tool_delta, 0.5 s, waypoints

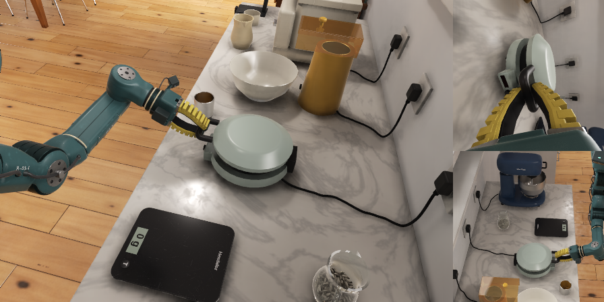R -28 539 618, 88 43 -22, 42 -90 -10, 12. Base. Camera 622, 4 70 71, 100 -6 0

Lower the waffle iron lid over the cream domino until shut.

R502492501499500500497 B500500500
